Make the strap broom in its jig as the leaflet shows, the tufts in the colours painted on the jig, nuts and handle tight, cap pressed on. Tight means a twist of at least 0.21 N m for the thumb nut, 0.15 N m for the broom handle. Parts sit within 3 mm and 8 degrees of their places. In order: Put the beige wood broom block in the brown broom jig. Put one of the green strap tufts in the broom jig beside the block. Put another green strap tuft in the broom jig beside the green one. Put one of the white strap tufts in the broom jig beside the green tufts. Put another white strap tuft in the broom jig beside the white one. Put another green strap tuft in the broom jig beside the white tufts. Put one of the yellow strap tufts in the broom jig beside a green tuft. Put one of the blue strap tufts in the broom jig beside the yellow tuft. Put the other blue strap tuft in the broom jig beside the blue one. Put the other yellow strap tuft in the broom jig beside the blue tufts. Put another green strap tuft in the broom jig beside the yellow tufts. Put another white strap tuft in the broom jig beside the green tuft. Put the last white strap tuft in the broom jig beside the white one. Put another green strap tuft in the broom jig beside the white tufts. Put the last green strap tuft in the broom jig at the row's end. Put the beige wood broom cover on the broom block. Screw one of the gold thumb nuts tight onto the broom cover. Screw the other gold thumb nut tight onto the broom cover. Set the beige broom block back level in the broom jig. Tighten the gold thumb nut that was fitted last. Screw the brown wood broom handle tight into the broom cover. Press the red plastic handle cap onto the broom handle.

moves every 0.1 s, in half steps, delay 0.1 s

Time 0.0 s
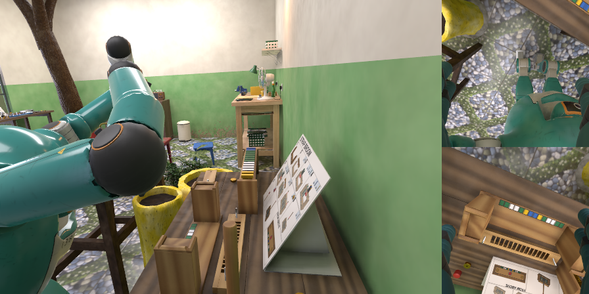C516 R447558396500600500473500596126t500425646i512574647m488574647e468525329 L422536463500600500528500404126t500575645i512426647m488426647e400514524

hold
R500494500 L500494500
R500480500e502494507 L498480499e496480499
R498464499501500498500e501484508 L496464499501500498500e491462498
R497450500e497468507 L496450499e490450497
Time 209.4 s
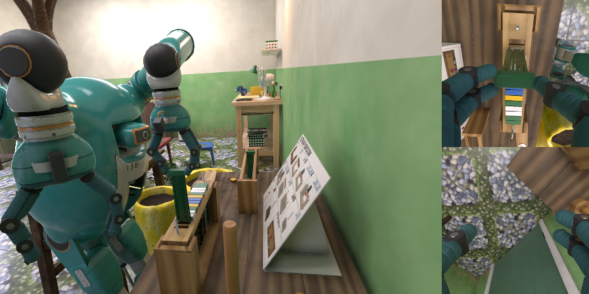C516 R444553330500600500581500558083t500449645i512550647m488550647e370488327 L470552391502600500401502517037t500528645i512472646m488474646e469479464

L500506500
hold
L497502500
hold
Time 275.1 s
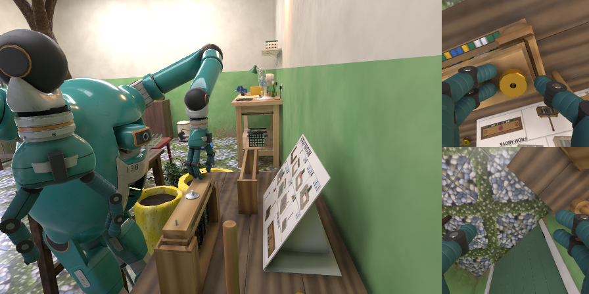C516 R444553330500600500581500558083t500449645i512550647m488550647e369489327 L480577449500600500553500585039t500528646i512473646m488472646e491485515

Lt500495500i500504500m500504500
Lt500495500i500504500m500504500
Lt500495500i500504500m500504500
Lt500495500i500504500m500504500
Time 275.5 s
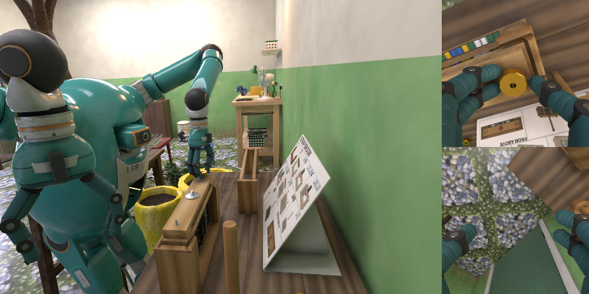C516 R444553330500600500581500558083t500449645i512550647m488550647e369489327 L480577449500600500553500584027t500522646i512478646m488477646e491485515

Lt500495500i500504500m500504500
Lt500499500i500504500m500504500
Lt500496499i500502500m500502500
Lt500489496i500507498m500507498
Lt500482492i500512495m500512495
Lt500480491i500514495m500514495
Li500515495m500515495
L500500500500508500500
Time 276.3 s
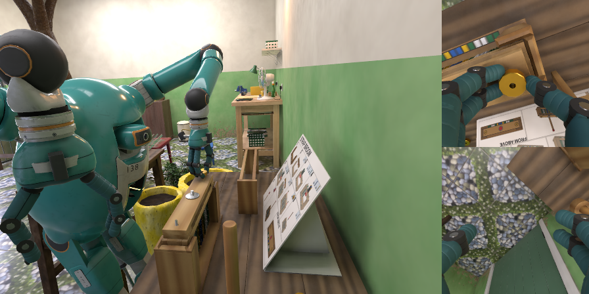C516 R444553330500600500581500558083t500449645i512550647m488550647e370489327 L480577449500600500553500585020t500518645i512481646m488480646e491485515

L500498500500522500500
L500498500500542500500e500502500
L498500499500562500500
L498500499500574500500
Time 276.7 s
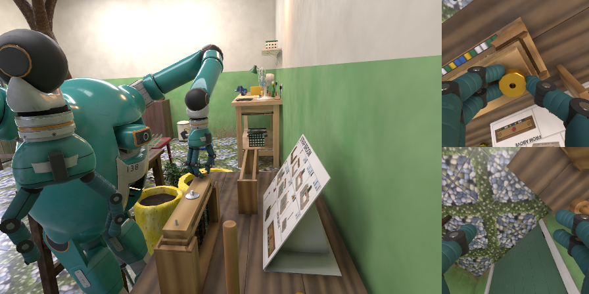C516 R444553330500600500581500558083t500449645i512550647m488550647e369489327 L480577449500600500571500571020t500518645i512481646m488481646e491485515

L500498500500578500500
L501498498500578500500
L501500498500576500500
L500500500500576500500e503506500
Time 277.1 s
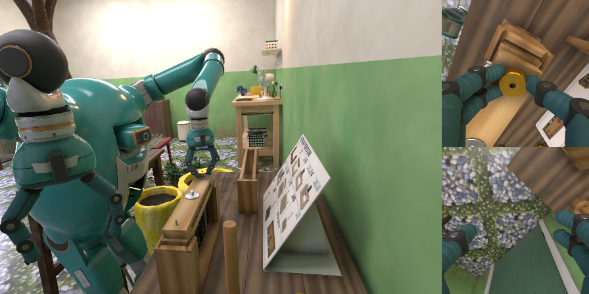C516 R444553330500600500581500558083t500449645i512550647m488550647e370489327 L480577449500600500599500514020t500518645i512481646m488481646e492489517

L498500499501578498500
L498500499501578498500
L498500499500578500500
L500498500500576500500
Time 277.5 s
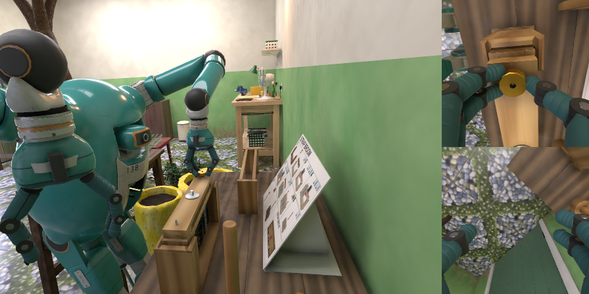C516 R444553330500600500581500558083t500449645i512550647m488550647e369489327 L480577448500600500591500458020t500518645i512481646m488481646e493491517

L498498499500576500500e500506503
L498500499500578500500
L497500500500578500500
L497502500500576500500
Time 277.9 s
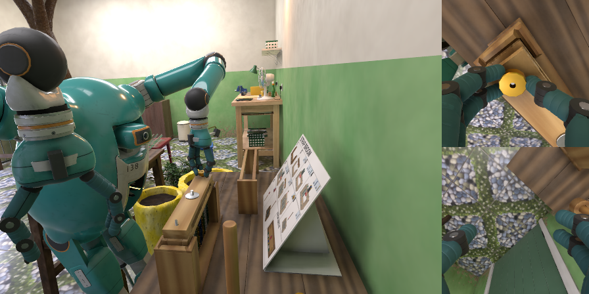C516 R444553330500600500581500558083t500449645i512550647m488550647e369488327 L480577448500600500559500420020t500518645i512481646m488481646e493492517

L497500500500578500500
L499500502500578500500e502504501
L499500502500576500500
L499500502500578500500
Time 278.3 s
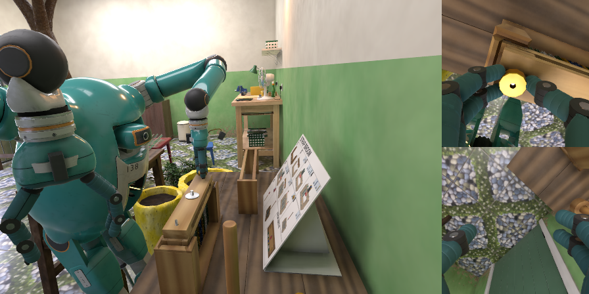C516 R444553330500600500581500558083t500449645i512550647m488550647e370489327 L479577448500600500500500400020t500518645i512481646m488481646e494495517

L499500502500578500500
L499500502500578500500
L500500503500578500500e502504504
L500500503500578500500
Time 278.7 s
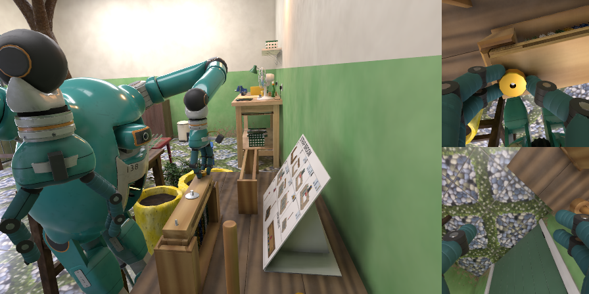C516 R444553330500600500581500558083t500449645i512550647m488550647e369489327 L479577448500600500445500416020t500518645i512481646m488481646e495497518

L500500503500576500500
L500500503500576500500
L500500503500578500500e499504504
L503500503500578500500
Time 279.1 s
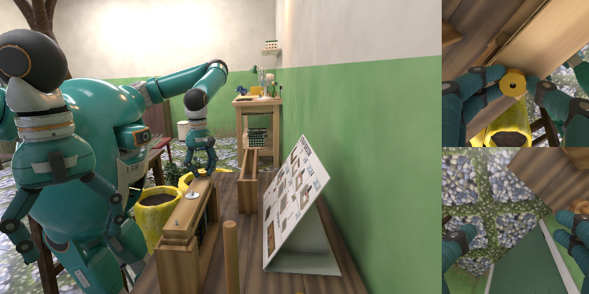C516 R444553330500600500581500558083t500449645i512550647m488550647e369489327 L479577448500600500409500459020t500518645i512481646m488481646e495499519

L503500503500576500500
L500500503500576500500
L500500503500578500500
L502500501500578500500e502502504
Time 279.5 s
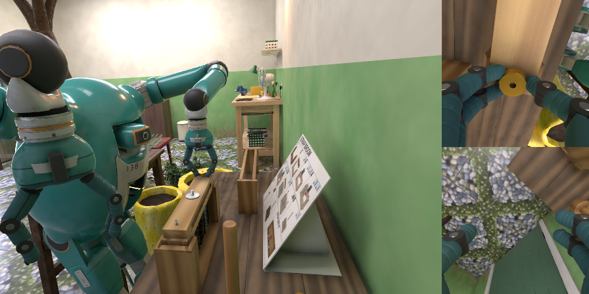C516 R444553330500600500581500558083t500449645i512550647m488550647e370488327 L479577449500600500401500515020t500518645i512481646m488481646e495501519

L502500501500578500500
L502500501500576500500
L502500501500576500500
L502500501500578500500e500502503
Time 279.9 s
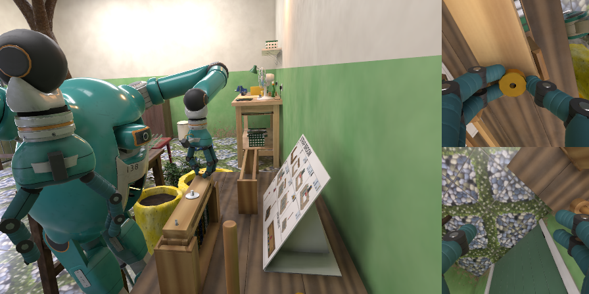C516 R444553330500600500581500558083t500449645i512550647m488550647e369489327 L479577449500600500425500566020t500518645i512481646m488481646e496502520

L502500501500578500500
L502500501500578500500
L503500500500578500500
L503500500500568500500
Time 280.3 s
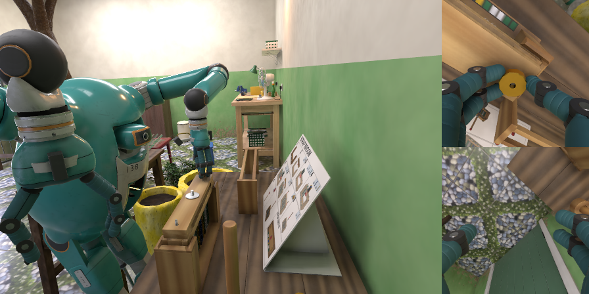C516 R444553330500600500581500558083t500449645i512550647m488550647e370489327 L479577449500600500473500596020t500518645i512481646m488481646e496503521

L501500498500554500500
L501500498500534500500e498496499
hold
hold
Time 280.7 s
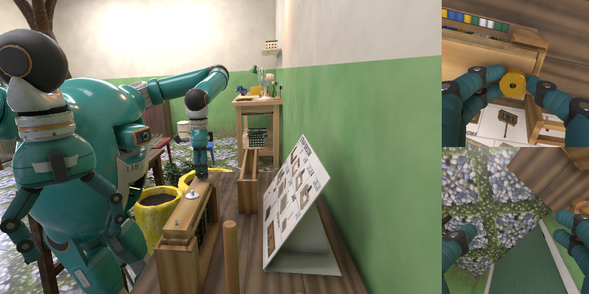C516 R444553330500600500581500558083t500449645i512550647m488550647e369488327 L480577449500600500500500600020t500518645i512481646m488481646e496503521

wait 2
Lt500491497i500508498m500507498
Lt500499500i500501500m500501500
Lt500501500i500498500m500498500
Lt500502500i500497500m500497500
Lt500503500i500496500m500496500
Lt500508500i500492500m500492500
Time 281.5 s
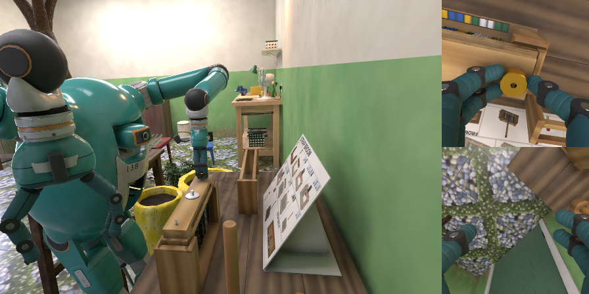C516 R444553330500600500581500558083t500449645i512550647m488550647e370488327 L480577449500600500500500600025t500521646i512479647m488479646e496503521

Lt500509499i500494500m500494500
Lt500506500
Li500498500
hold
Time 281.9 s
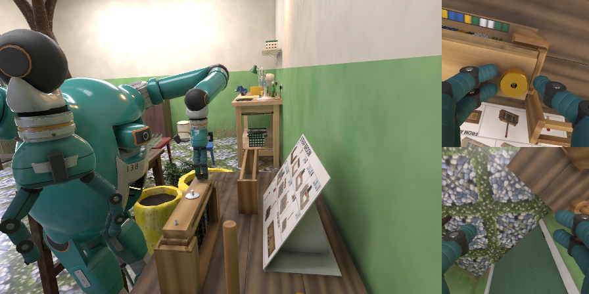C516 R444553330500600500581500558083t500449645i512550647m488550647e370488327 L480577449500600500500500600040t500529646i512472647m488472646e496503521

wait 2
L499500502500482500500
L499500502500458500500
L500498500500432500500
L498498499500414500500
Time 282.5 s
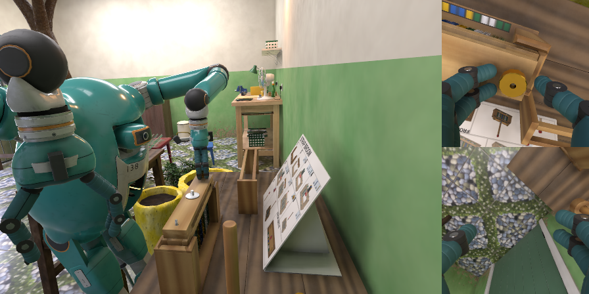C516 R444553330500600500581500558083t500449645i512550647m488550647e370488327 L480577449500600500479500598040t500529646i512472647m488472646e496503521

L498500499500404500500e498488496
L498502499500402500500
L498500499500404500500
L498500499500404500500
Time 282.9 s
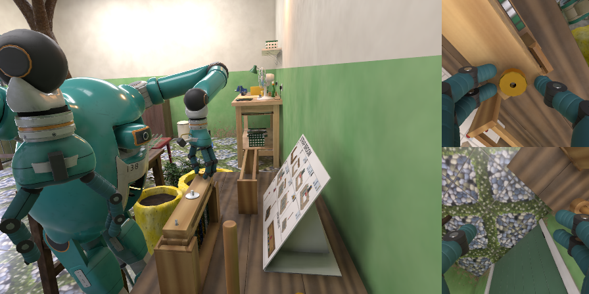C516 R444553330500600500581500558083t500449645i512550647m488550647e370488327 L479577449500600500421500561040t500529646i512472647m488472646e496501520

L500500500500402500500e498488499
L501500498499404502500
L500500497500404500500
L498500499500402500500
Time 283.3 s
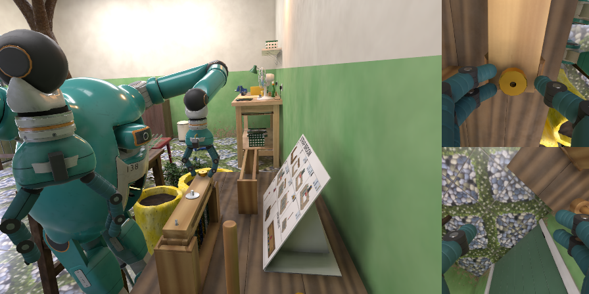C516 R444553330500600500581500558083t500449645i512550647m488550647e370489327 L479577449500600500400500495040t500529646i512472647m488472646e495500519

L500500500500402500500e497486497
L501500498500404500500
L501500498500404500500
L501500498500402500500
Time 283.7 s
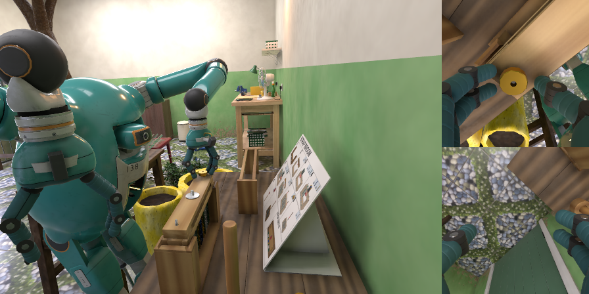C516 R444553330500600500581500558083t500449645i512550647m488550647e369489327 L479577449500600500428500430040t500529646i512472647m488472646e495498518

L503500500500402500500e497486497
L503500500500404500500
L500500500500404500500
L500498500500404500500
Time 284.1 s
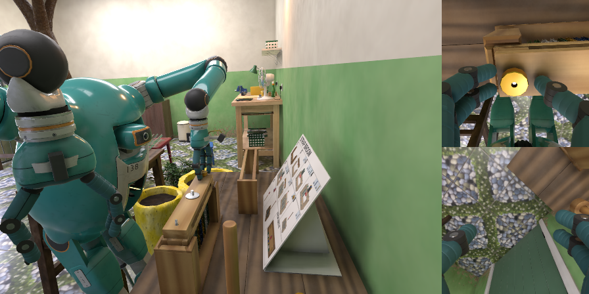C516 R444553330500600500581500558083t500449645i512550647m488550647e370489327 L480578448500600500492500400040t500529646i512472647m488472646e494495518

L502500501500402500500e497486497
L503500503500402500500
L502500501500404500500
L500498500500404500500
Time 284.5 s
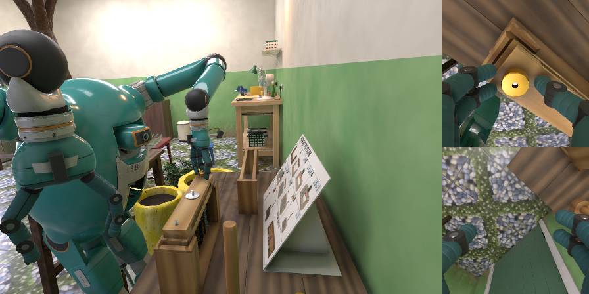C516 R444553330500600500581500558083t500449645i512550647m488550647e369489327 L480577449500600500560500420040t500529646i512472647m488472646e494493518

L500502500500402500500e495486493
L500502500500402500500
L500500500500404500500
L499500502500404500500
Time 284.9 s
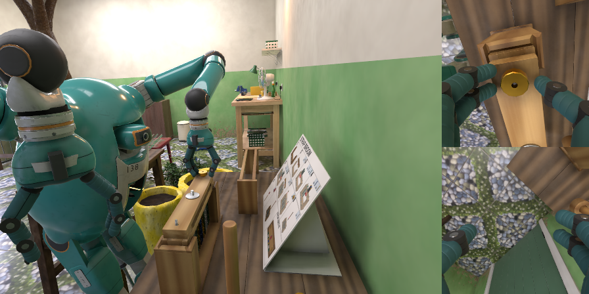C516 R444553330500600500581500558083t500449645i512550647m488550647e370489327 L480577449500600500598500479040t500529646i512472647m488472646e493490517

L499498502500402500500e494482495
L499500502500404500500
L500500500500404500500
L500500500499406502500
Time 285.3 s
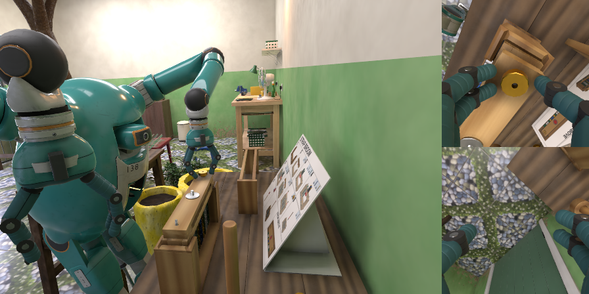C516 R444553330500600500581500558083t500449645i512550647m488550647e370489327 L480577449500600500588500548040t500529646i512472647m488472646e492487516

L502500501500422500500e494484495
L500500503500444500500
L500500500500470500500
hold
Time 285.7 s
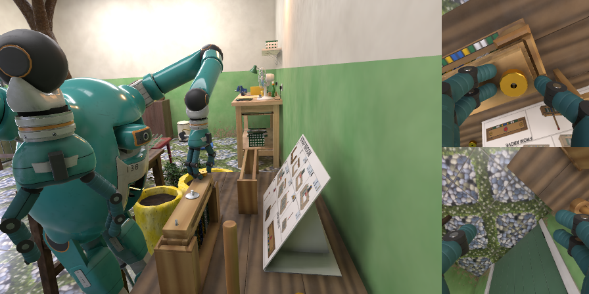C516 R444553330500600500581500558083t500449645i512550647m488550647e369489327 L480577449500600500553500585040t500529646i512472647m488472646e491485515

L500500500
hold
Lt500495500i500504500m500504500
Li500505500m500505500
Lt500494500i500505500
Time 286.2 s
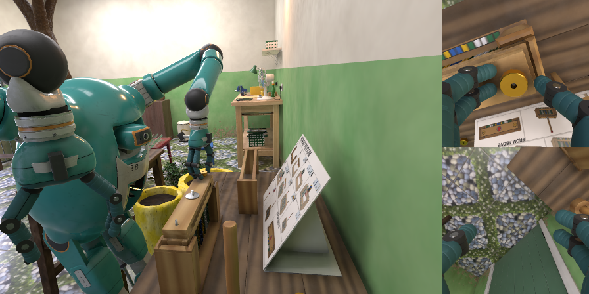C516 R444553330500600500581500558083t500449645i512550647m488550647e370489327 L480577449500600500552500586036t500527646i512474647m488474646e491485515

Lt500494500i500505500m500505500
Lt500494500i500505500m500505500
Lt500494500i500505500m500505500
Lt500499500i500505500m500505500
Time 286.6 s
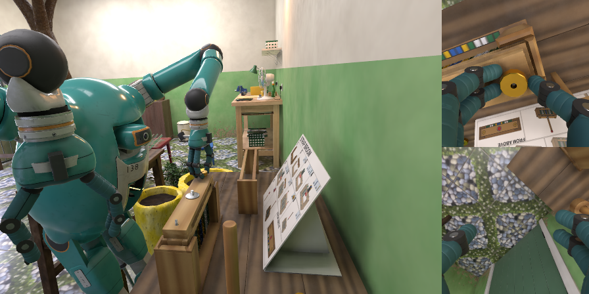C516 R444553330500600500581500558083t500449645i512550647m488550647e370489327 L480577449500600500552500586024t500521646i512480647m488479647e491485515

Li500502500m500499500
Lt500491497i500505498m500505498
Lt500483493i500510496m500510496
Lt500478490i500514494m500515494
Lt500480491i500514495m500515495
Lt500481492
Li500514495
hold
L500498500500502500500
L500498500500514500500
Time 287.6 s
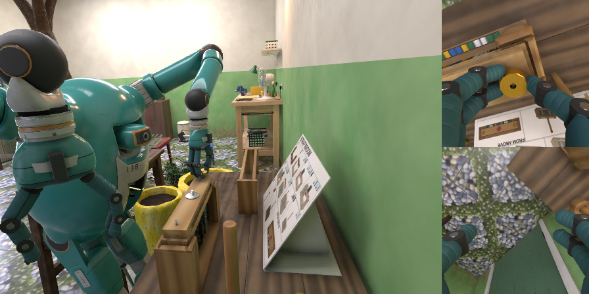C516 R444553330500600500581500558083t500449645i512550647m488550647e369489327 L480578449500600500552500586020t500518645i512482646m488481646e491485515

L498500499500528500500
L501498498500544500500
L501498498500558500500
L501498498500566500500
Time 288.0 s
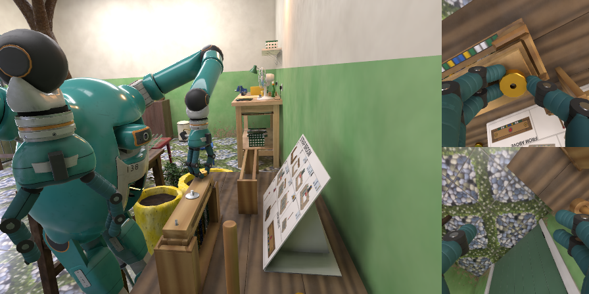C516 R444553330500600500581500558083t500449645i512550647m488550647e369489327 L480577449500600500567500574020t500518645i512482646m488481646e491486516

L498498499500566500500
L498498499500564500500e500504500
L498500499500566500500
L498500499500566500500
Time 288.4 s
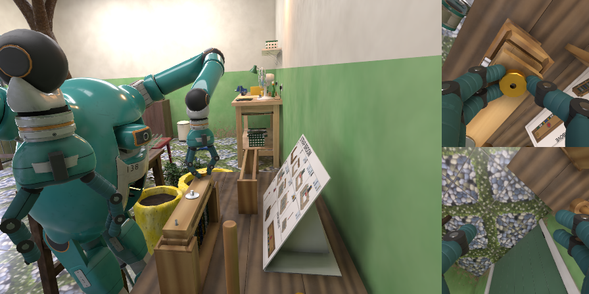C516 R444553330500600500581500558083t500449645i512550647m488550647e370488327 L480577449500600500594500534020t500518645i512482646m488481646e492488516

L498500499500564500500
L500498500500564500500
L498498499500566500500
L498500499500566500500
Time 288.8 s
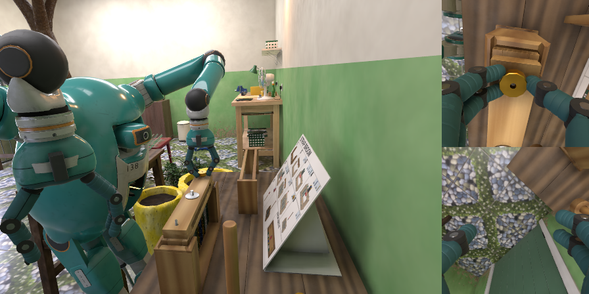C516 R444553330499600500581500558083t500449645i512550647m488550647e370488327 L480578449500600500598500481020t500518645i512482646m488481646e493491517

L498500499500564500500e501502498
L498498499500566500500
L498498499500566500500
L498498499498566499500
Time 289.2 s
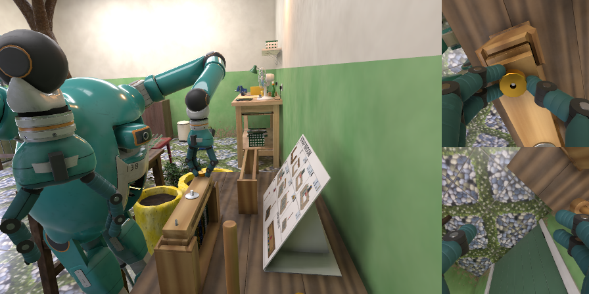C516 R444553330500600500581500558083t500449645i512550647m488550647e370488327 L480578449500600500578500437020t500518645i512482646m488481646e493493517

L497498500498564499500
L497498500500566500500
L497500500500566500500
L499500502500566500500e500500500
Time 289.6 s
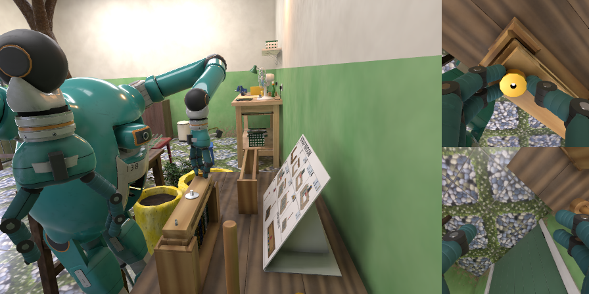C516 R444553330500600500581500558083t500449645i512550647m488550647e369488327 L480578448500600500539500408020t500518645i512482646m488481646e494495518

L499498502500564500500
L499498502501564498500
L499498502501566498500
L499498502500566500500
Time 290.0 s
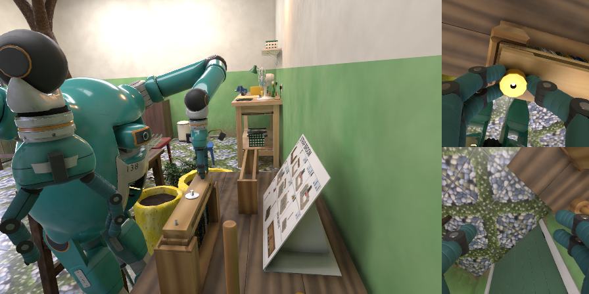C516 R444553330500600500581500558083t500449645i512550647m488550647e370488327 L479578448500600500492500400020t500518645i512482646m488481646e494496518

L499498502500566500500
L499498504500564500500
L499498504500564500500
L499498504500564500500e500500503
